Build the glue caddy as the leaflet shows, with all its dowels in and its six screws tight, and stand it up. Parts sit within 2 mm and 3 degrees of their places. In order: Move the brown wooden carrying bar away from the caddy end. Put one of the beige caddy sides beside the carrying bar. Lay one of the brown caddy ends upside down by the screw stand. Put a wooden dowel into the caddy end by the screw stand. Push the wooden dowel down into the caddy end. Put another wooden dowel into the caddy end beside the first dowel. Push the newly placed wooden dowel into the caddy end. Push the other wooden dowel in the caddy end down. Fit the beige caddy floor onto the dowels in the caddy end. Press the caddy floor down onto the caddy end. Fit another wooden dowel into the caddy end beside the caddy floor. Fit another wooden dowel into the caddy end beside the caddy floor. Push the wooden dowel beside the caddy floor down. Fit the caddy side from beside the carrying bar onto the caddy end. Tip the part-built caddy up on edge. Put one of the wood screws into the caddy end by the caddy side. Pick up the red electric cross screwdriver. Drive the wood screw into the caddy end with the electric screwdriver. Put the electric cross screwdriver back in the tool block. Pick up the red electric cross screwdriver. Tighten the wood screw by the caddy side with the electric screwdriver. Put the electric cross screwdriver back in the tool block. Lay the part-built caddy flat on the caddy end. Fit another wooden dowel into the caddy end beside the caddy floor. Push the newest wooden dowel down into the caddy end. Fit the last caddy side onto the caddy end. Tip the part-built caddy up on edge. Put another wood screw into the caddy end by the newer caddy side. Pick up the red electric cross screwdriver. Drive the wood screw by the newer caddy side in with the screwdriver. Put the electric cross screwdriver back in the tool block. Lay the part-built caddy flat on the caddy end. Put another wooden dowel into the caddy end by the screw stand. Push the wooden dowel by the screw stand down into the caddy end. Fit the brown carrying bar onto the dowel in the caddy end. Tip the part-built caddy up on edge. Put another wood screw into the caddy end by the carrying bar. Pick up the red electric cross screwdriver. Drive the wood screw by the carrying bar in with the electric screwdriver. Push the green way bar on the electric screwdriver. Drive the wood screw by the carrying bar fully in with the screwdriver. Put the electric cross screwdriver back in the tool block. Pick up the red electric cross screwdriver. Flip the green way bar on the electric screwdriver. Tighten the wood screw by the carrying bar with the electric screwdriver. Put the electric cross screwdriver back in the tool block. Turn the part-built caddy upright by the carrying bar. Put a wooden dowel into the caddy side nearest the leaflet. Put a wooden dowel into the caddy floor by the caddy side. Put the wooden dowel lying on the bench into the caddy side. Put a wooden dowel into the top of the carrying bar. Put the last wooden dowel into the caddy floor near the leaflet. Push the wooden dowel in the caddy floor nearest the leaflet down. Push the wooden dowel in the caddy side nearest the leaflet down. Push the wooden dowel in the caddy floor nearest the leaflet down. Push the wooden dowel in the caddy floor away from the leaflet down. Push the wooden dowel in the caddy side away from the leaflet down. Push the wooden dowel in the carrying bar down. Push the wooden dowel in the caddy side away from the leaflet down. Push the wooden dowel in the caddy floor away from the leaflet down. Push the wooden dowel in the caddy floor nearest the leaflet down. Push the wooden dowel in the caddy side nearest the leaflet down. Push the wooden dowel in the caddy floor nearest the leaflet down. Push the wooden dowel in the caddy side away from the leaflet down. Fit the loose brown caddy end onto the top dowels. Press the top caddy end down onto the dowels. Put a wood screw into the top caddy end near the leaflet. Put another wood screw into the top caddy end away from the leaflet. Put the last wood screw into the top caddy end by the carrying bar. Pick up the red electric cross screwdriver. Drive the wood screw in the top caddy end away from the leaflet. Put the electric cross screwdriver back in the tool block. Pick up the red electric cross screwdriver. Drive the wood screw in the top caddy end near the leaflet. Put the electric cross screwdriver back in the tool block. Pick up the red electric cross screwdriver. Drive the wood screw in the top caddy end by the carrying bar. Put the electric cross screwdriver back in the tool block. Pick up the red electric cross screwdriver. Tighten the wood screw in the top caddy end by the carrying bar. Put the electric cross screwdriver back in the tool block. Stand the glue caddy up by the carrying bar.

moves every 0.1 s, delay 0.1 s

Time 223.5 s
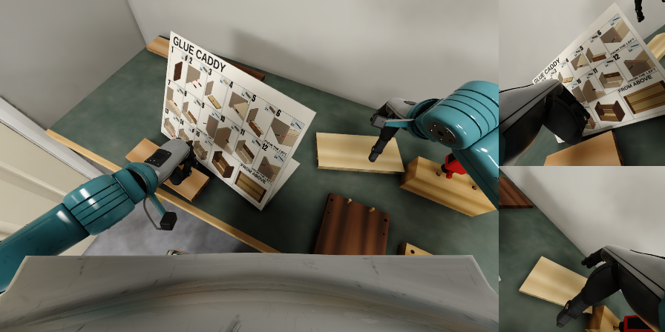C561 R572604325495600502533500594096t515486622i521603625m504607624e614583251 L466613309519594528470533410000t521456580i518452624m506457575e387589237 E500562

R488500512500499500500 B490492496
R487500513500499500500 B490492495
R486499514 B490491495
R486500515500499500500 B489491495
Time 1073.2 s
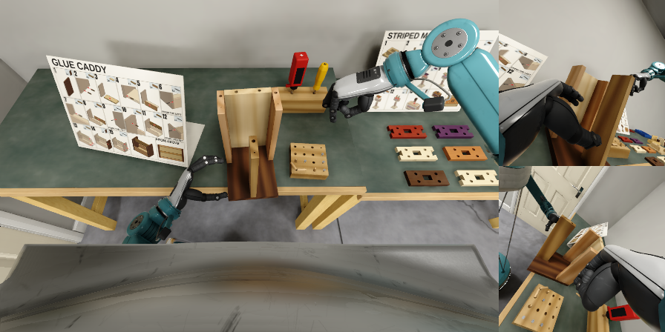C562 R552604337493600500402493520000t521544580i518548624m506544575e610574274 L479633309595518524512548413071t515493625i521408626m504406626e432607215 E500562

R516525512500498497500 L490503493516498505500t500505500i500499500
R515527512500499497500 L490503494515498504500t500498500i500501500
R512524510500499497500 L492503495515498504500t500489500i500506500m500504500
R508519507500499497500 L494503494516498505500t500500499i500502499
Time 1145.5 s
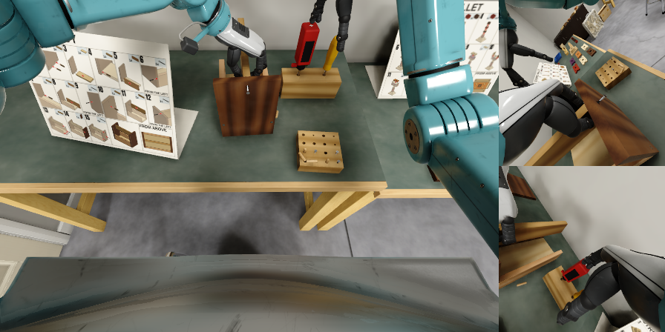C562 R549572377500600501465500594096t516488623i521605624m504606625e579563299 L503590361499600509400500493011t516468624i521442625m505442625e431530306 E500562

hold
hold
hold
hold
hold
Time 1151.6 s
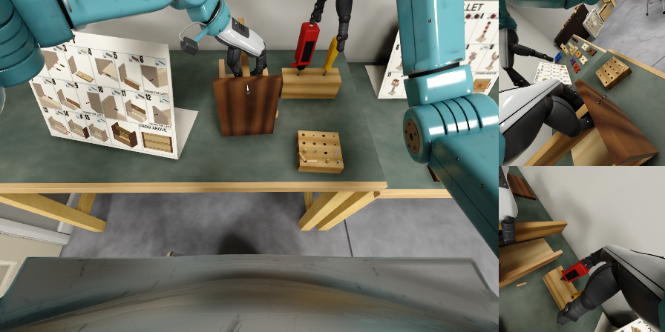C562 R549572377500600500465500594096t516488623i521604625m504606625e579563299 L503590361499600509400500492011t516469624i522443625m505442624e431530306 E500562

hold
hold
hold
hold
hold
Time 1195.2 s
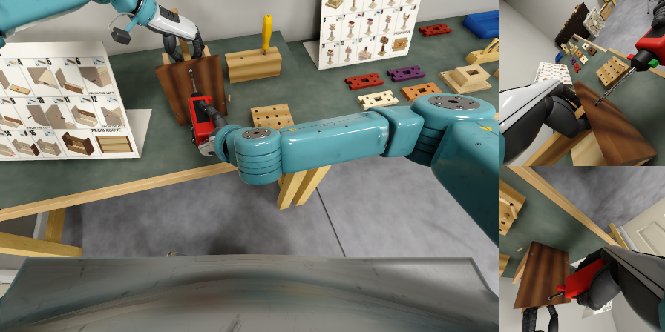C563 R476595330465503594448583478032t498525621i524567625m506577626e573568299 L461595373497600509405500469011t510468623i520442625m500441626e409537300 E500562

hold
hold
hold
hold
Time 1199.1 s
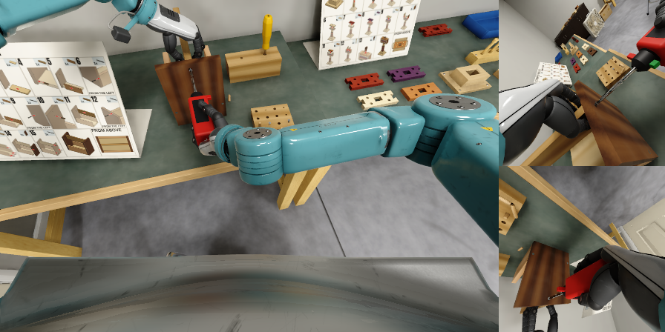C563 R476594329465502594448582478031t497525621i527565625m506577626e573569299 L461594373497600508405500469011t510468623i520442625m500441626e410537301 E500562

R502498499 L501500499
R502499498
Rt517544481m499479493 L501500500
R501499498
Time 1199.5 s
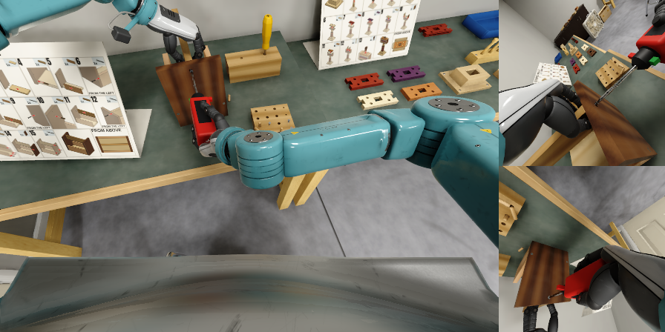C563 R477594328466501594447582479032t499524622i527566625m506577626e574569298 L462595373498600508405500470011t511468623i521442625m500442626e410537301 E500562

hold
Rt516544481
Lt509456475m505516492
R500500500
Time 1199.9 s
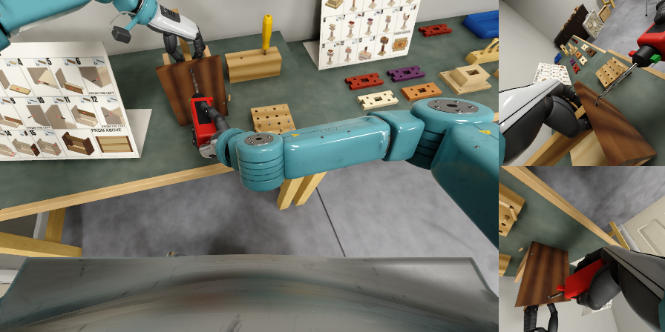C563 R477594328466501594446582480031t498525621i527566625m506577626e573570298 L462595373498600508405500470011t511468623i521442625m500442626e410537301 E500562

hold
R501501500500499501500t517543482
hold
R501500500500498500500
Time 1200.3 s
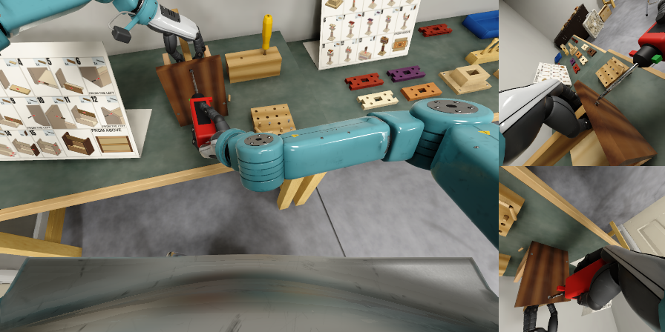C563 R477594328466501594446582479031t497525621i527566625m506577626e574570298 L462595373498600508405500470011t512468623i521442625m504441626e410537301 E500562

R501500500
Rt516543482
R501500500499499500500
hold
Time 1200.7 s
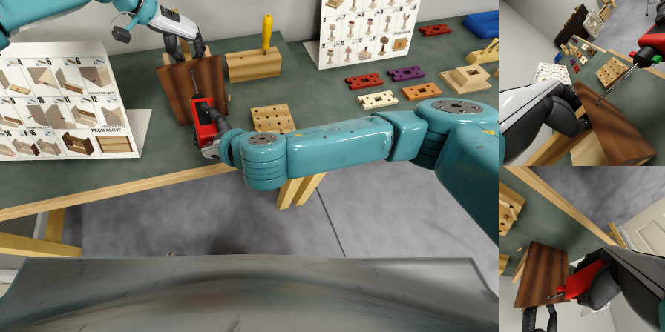C563 R477595328464501593446582479031t497525621i527565625m506577626e575570298 L462595373498600508405500470011t512468623i521442625m504441626e410537301 E500562

R501499501500499500500
Rt516542483i493475489m500479493
hold
hold
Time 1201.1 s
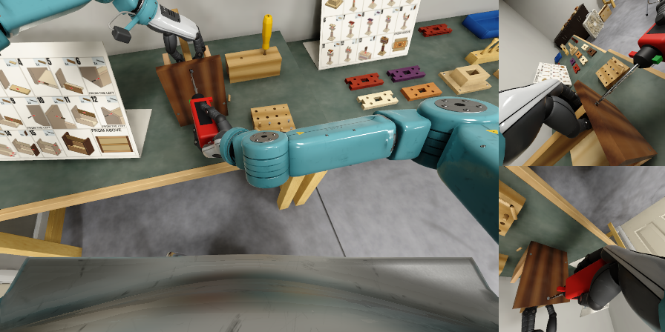C563 R477595328463501593447582478031t494525620i521566625m506576626e576569298 L462595373498600508405500470011t512468623i521442625m504441626e410537301 E500562

R501500500i501472488m499483495
hold
R501500501
R500499502
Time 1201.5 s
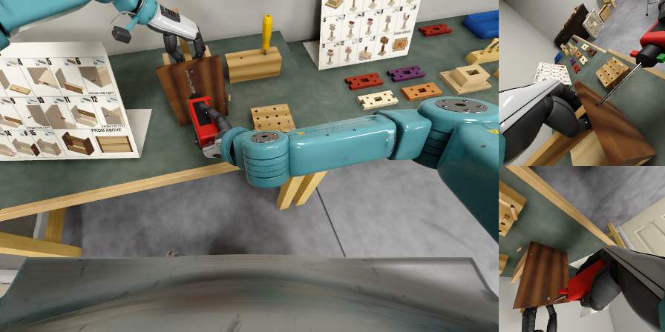C563 R477595329463501593447582478030t492525620i521565625m506574626e576569298 L462595373498600508405500470011t512468623i521442625m504441626e410537301 E500562

R499499502 Lt507456475
hold
hold
hold
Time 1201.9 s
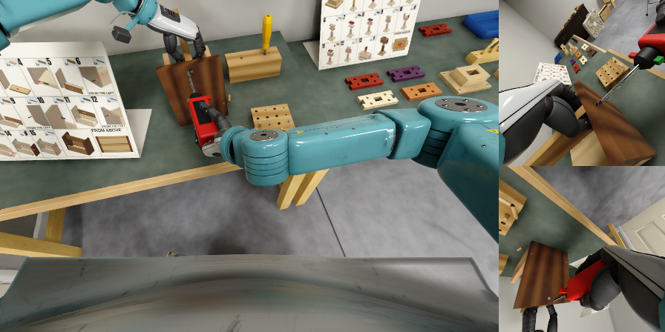C563 R477595329463501593447582478030t492525620i522565625m506574626e576569298 L462595373498600508405500470011t511468623i521442625m504441626e410537301 E500562

hold
R500499501 L500500499
R500499503
R500499503 L501499498
R500499502i498475488
hold
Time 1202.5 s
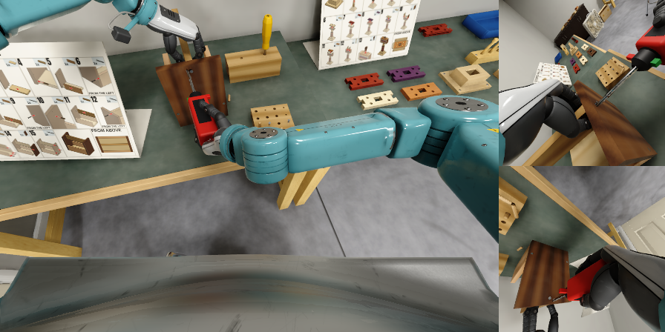C563 R477595330463501593447582477030t492525620i522565625m506574626e576568298 L462595373498600508405500470011t511468623i521442625m504441626e409537301 E500562

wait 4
R501499499
hold
hold
hold
R500499498
R500499497
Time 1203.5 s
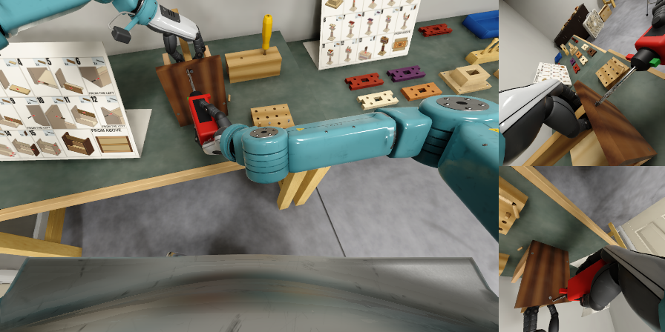C563 R477595330463501593447582478030t492525620i521565624m506574626e576568298 L462595373498600508405500470011t511468623i521442625m504441626e409537301 E500562

R501500495
R502500495
R503500496499501500500
R502500497498502499500
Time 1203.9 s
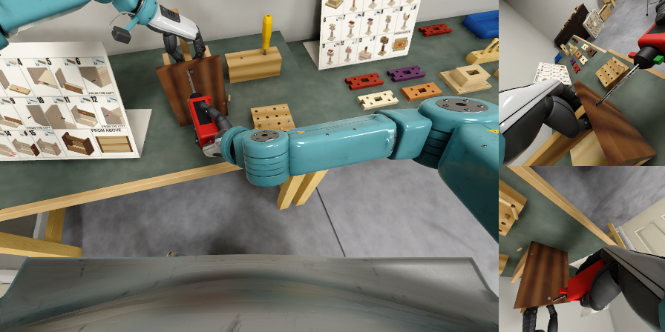C563 R478595329463501593447582478030t492525620i521565624m506574626e576569298 L462595373498600508405500470011t511468623i521442625m504441626e409537301 E500562

R502500498498503499500
R501499499498502500500
R501500499 Li498528484m501515492
R501499498499501500500t519542484m498482494
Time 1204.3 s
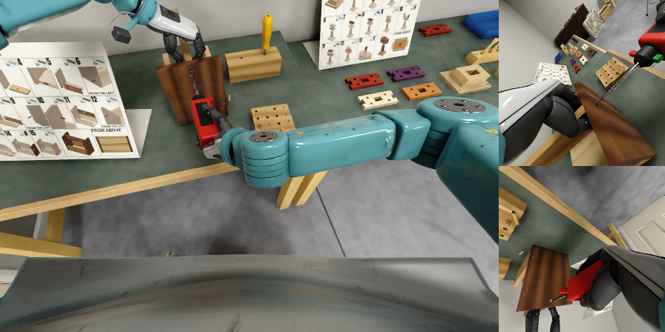C563 R479595328466505594447581477030t492525620i521565624m506574626e575569298 L462595373498600508405500470011t511468623i521442625m504441626e409537301 E500562

hold
hold
hold
R501500500 Li497527485
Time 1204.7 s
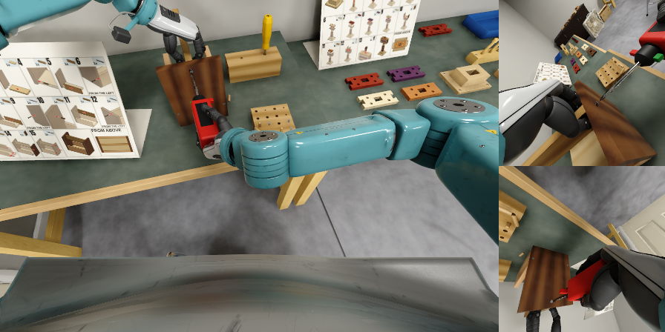C563 R479595328467505594447581477029t491525619i521565624m505574626e575569298 L462595373498600508405500470011t511468623i522442625m503441626e409537301 E500562

R501500501
R501500502
hold
hold
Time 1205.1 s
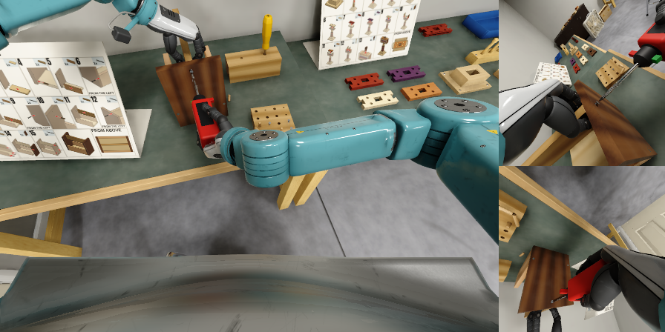C563 R479595328467505594447581477029t491525619i521565624m505574626e575569298 L462595373498600508405500469011t511468623i522442625m503441626e409537301 E500562

hold
R500499501
R499500502
R499500502
R499500502
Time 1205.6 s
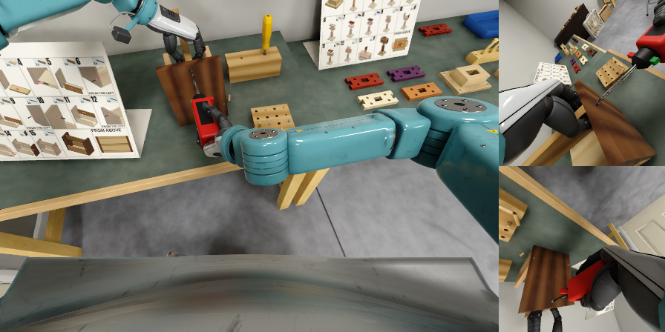C563 R479596329467505594447581477029t491525619i521565624m505574626e575569298 L462595373498600508405500469011t511468623i522442625m503441626e409537301 E500562

R499500502
R499499502
hold
hold
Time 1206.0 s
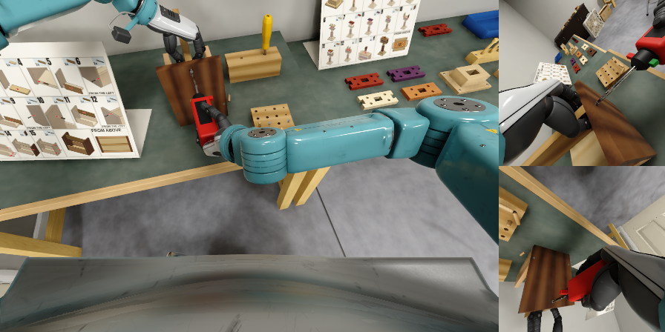C563 R478596330467505594447582477029t489525619i521564624m505574626e575569298 L462595373498600508405500469011t511468623i522442625m503441626e409537301 E500562

R499499503 L501499498
R499498504t523541485
R499497506 L502499497t508456474i497527486m501514493
R500497508
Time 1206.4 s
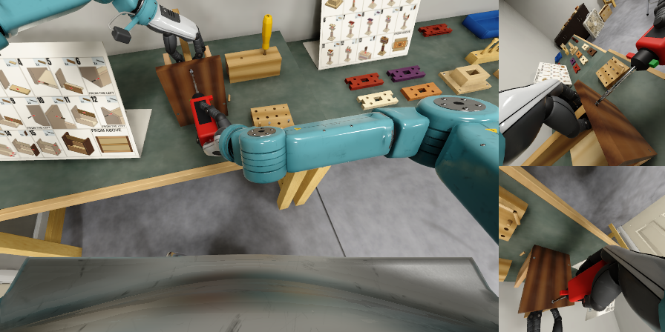C563 R478596330466505594448582476028t488525618i521564624m506574625e575569298 L462595373498600508405500469011t511468623i522442625m503441626e409537301 E500562

R500497509
R500497510t526541487i499478490m498482494 L503499496
R499497511 L503500495
R499496513t530542485m499482494
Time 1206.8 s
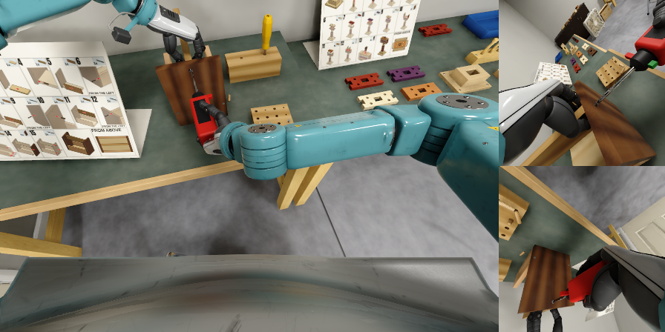C563 R478596331466506594448582476027t486525618i519563623m505573625e575568299 L461595373497600509405500469011t510467623i521442625m502441626e409537301 E500562

R499495513 L505500494
R499495514 Lt512456476i498529484m503518491
hold
hold
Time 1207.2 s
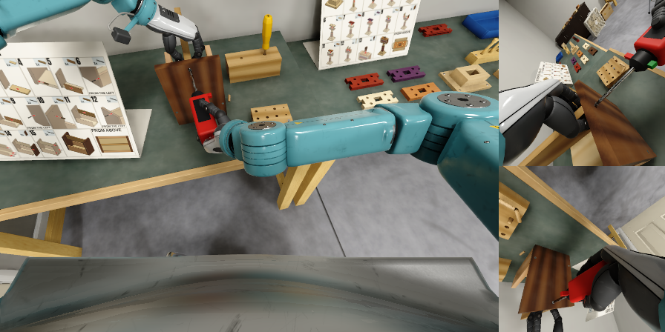C563 R478596332465506593449582475027t486525618i518563623m506573625e575567299 L461594373497600509405501469011t509467623i521442625m501441626e409537301 E500562

L505501492
hold
hold
hold
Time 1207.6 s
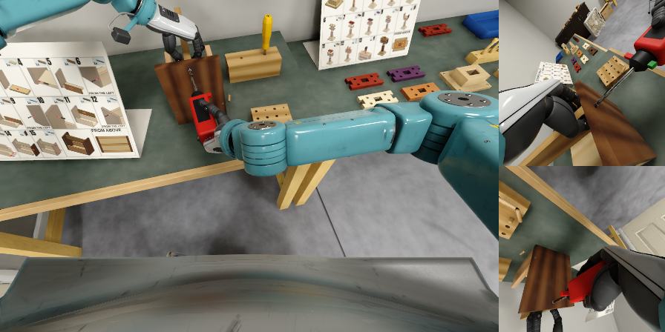C563 R478596332465506593449582475027t486525618i518563623m506573625e575567299 L461595373497600509405500469011t509468623i521442625m501441626e409537301 E500562

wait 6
R499496513 L506501492
R499496515 L506501491
R498495516 L507501490
R498495517
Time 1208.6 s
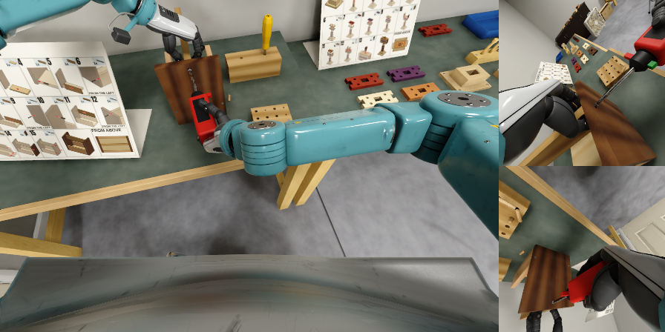C563 R478596332464506593449582475027t486526617i519563623m506573625e575567299 L461595373497600509405501468011t508468623i521443625m501441626e408537300 E500562

R498494518 L507501489
R499494518
hold
hold
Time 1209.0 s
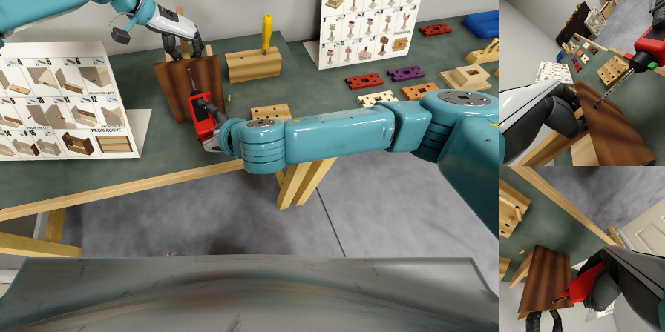C563 R477596332464507593450583475027t485526617i519562623m507573625e575567299 L461594373497600510405501468011t507468623i520443625m501440626e408537300 E500562

hold
hold
hold
hold
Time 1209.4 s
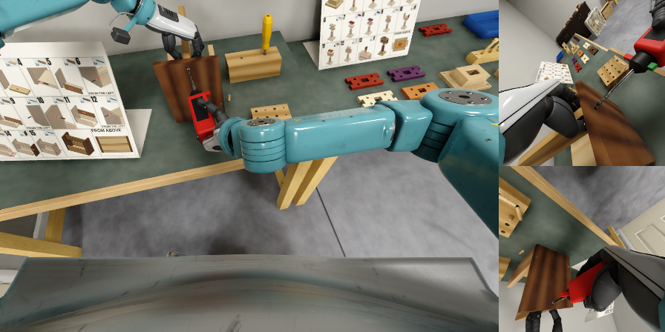C563 R477596332463507593450583474027t485526617i519562623m506573625e575566299 L461594373498600510405501468011t506467623i520443625m501440626e408537300 E500562

hold
hold
hold
hold
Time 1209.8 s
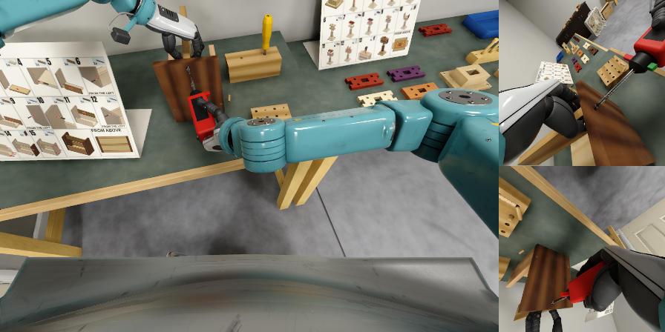C563 R477596332463507593450583474027t485526617i518562623m506573625e575566299 L461594373498600510405501468011t506467623i520443625m501440626e408537300 E500562

hold
hold
hold
hold
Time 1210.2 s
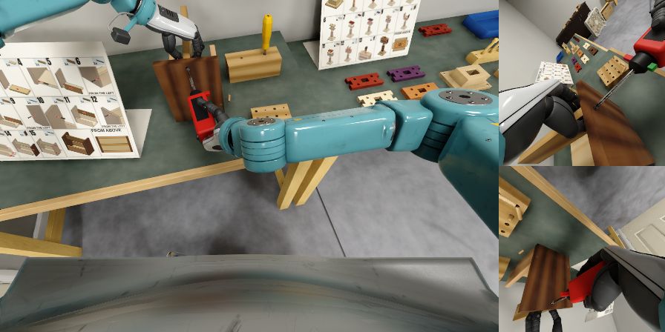C563 R477596332463507593450582474027t485526617i518562623m506573625e575566299 L461594373498600510405501468011t505467623i520444625m501440626e408537300 E500562

hold
hold
R501496515t529540487i502478492m499483495 Lt515458478i499525486m504517491
R502496512t528538489i502480493m499484495 L508500489t515461481i499523488m504516492
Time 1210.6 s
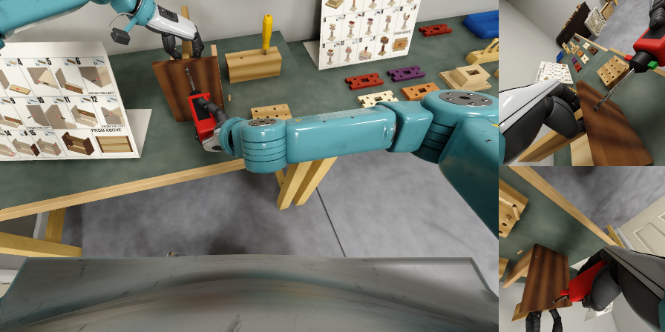C563 R477595332463507593448581474029t488525618i518564623m506573625e575567299 L461595373498600509405501468011t505468623i520444624m501440626e408537300 E500562

R503497510t527536490m499485495 L507500490t514462482i499522488
R504498508t525535490i499481493m499485495 L507500492t514463483i499521489m500515493
R503498507t524535490 L506500493t514464484
R502498505t523534490i499481493 Lt513465484i498520490m500514493
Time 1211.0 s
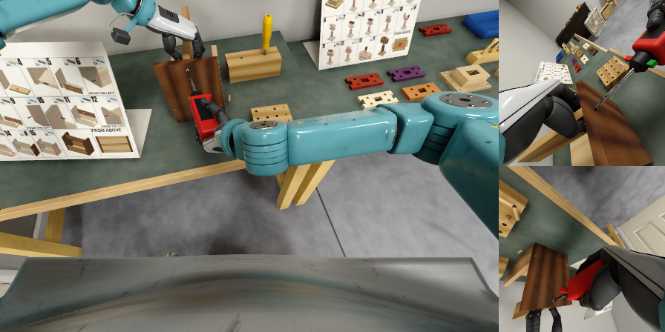C563 R478595331464505593447581475031t494524620i522567624m506575625e576567299 L461595373498600509405501468011t506468623i521444624m505441626e409537300 E500562

R503499503m499485496 L504500494
R503500501t520533490 L503500495
R503500500 L502499496t512466485i496518491
R503500499 L501499497
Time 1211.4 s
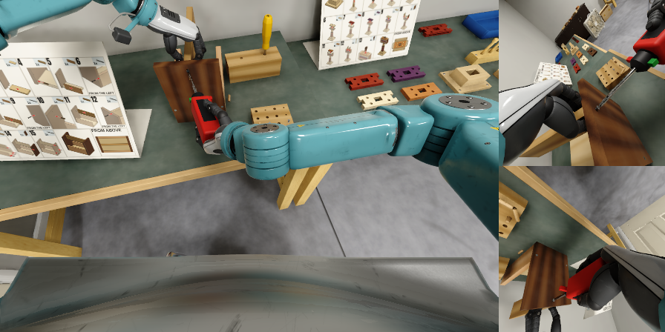C563 R478595330464505593447581475033t498524621i522568625m506575626e576568298 L462595373498600508405500469010t507468623i524445624m506441626e409537301 E500562

R503501497t517533491 L501499498
R502501494 L501499500
R501500493t511534489m499486495
R501499494 L501499501
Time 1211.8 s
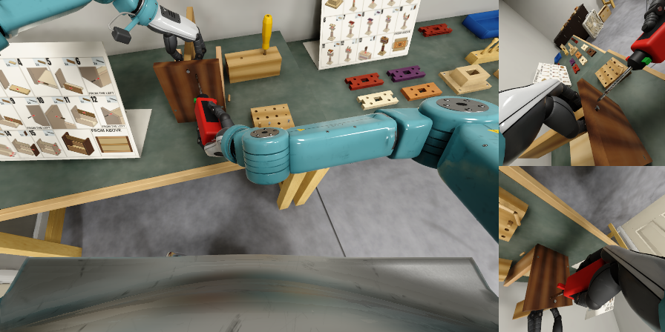C563 R479595329466505594447581476034t503523623i522569625m506574626e576569298 L462595372498600508405500470011t507468623i522444624m506441626e409537301 E500562

Rt509534489
hold
R500500500
Rt510533490
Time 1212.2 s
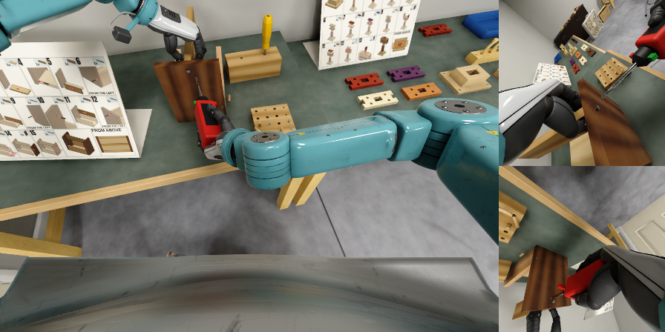C563 R479595328467505594447581477033t500523622i522569625m505575626e576569298 L462595373497600508404500470011t507468623i522444624m506441626e410537301 E500562

hold
Rt509532490
Lt513458478i497524487m499517492
Lt513456476i497525486m499518491
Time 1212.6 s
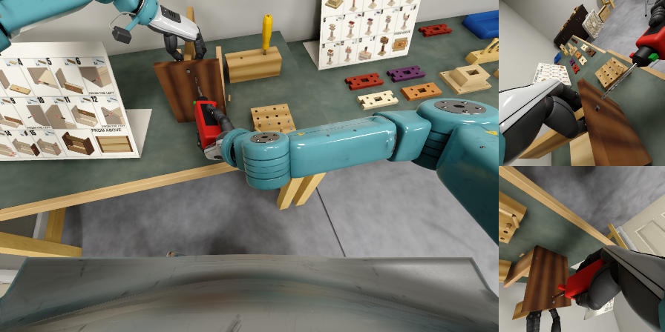C563 R479596328467505594447581477033t499523622i522569625m505575626e576570298 L462595373497600508404500470011t507468623i522444624m506441626e410537301 E500562

L500499502500498500500t513456475i497526485
L499499504500495500500
Rt509532490i498479493m500485495 L499499506501492500500
L497499508501491500500
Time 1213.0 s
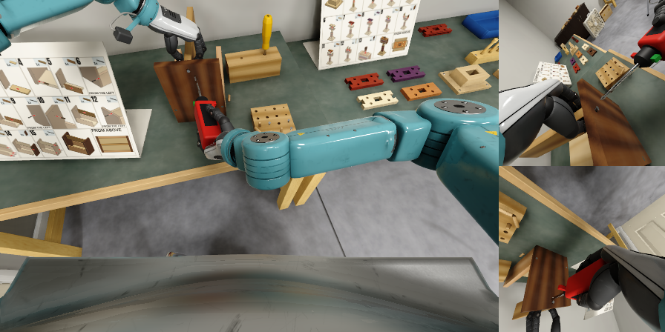C563 R479596328467505594447581477033t498524621i522569625m505575626e576569298 L462595373497600507406500466010t505468623i521445624m502441626e409537301 E500562

L495499509500491501500e502493501
L494499511500492501500
L493499512501493500500i498523487m503519490
L493499512501493500500
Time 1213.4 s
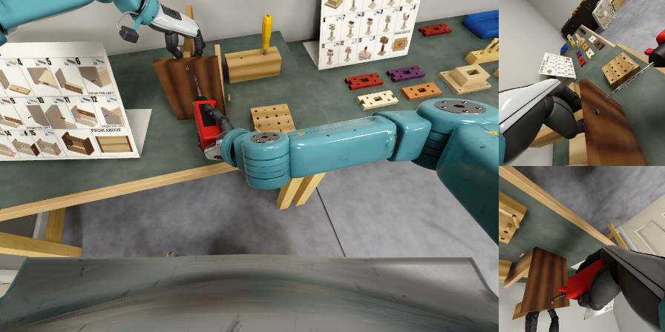C563 R479596328467505594447581477032t496524621i522568625m506575626e575569298 L461595376496600507410500456010t503468622i521447623m502440626e410536301 E500562

L493499513500495501500
L494499514500497501500
L495499512
L495499510
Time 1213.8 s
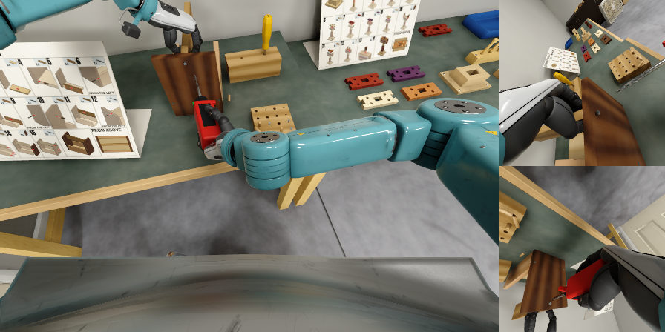C563 R479595328467505594447581477032t496524621i522568625m506575626e575569298 L459595381496600507412500452009t503468622i521447623m505440626e414537303 E500562

L496499507
hold
Lt518456476
hold
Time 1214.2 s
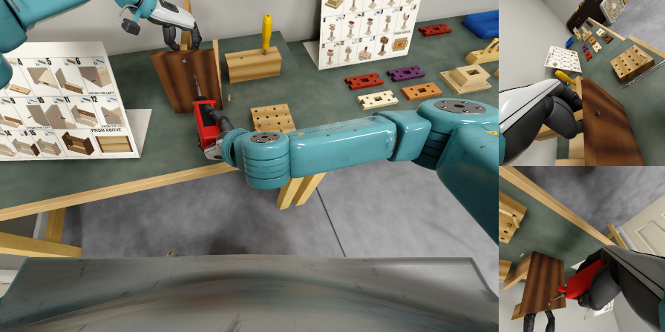C563 R479595328467505594447581477032t496524621i522568625m506575626e575569298 L458595382496600507412500452009t503468622i521447623m505440626e416538303 E500562

hold
B505500500
B517500500
B530500500
Rt511530491i498481493 B537500500
